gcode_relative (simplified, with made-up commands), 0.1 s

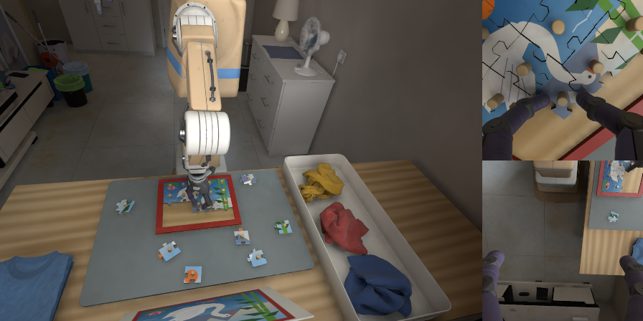R 279 54 616, 0 0 -100, 0 100 0, 126, tips 0 -74 146, 0 74 147. L 35 394 43, 0 0 -100, -72 70 0, 28, tips 0 23 146, 0 -22 146. Base. Camera 59 970 805, -21 -71 -68, -98 19 10

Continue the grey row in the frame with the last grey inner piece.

T2 G91 G1 X0.3 Y-0.4 Z3.9 A0.0 B0.0 C0.0 S29.1
